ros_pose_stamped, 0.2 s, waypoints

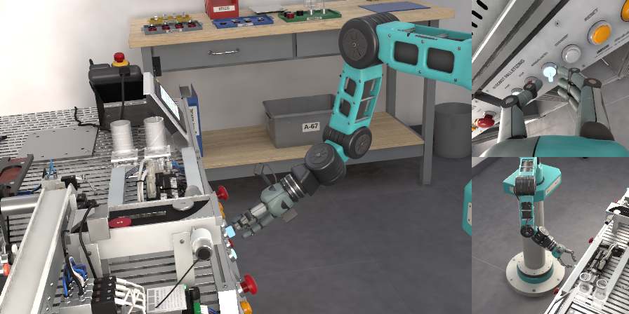R 492 -366 727, 85 2 -53, -30 -81 -50, 22, tips 0 -19 122, 19 18 123, 0 18 123, -19 18 123. Camera 628 811 1345, -11 -93 -36, -99 14 -7
pose: {position: {x: 0.4920, y: -0.3656, z: 0.7265}, orientation: {x: -0.833, y: 0.266, z: -0.460, w: 0.156}}
gripper: {position: 0.0221}
thumb: {thumb_x: 0.0000, thumb_y: -0.0193, thumb_z: 0.1217}
index: {index_x: 0.0193, index_y: 0.0176, index_z: 0.1233}
middle: {middle_x: 0.0000, middle_y: 0.0176, middle_z: 0.1233}
ring: {ring_x: -0.0193, ring_y: 0.0176, ring_z: 0.1233}

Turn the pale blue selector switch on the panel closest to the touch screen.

pose: {position: {x: 0.5069, y: -0.3653, z: 0.7209}, orientation: {x: -0.834, y: 0.271, z: -0.455, w: 0.152}}
gripper: {position: 0.0070}
thumb: {thumb_x: 0.0000, thumb_y: -0.0118, thumb_z: 0.1222}
index: {index_x: 0.0193, index_y: 0.0090, index_z: 0.1232}
middle: {middle_x: 0.0000, middle_y: 0.0090, middle_z: 0.1232}
ring: {ring_x: -0.0193, ring_y: 0.0090, ring_z: 0.1232}
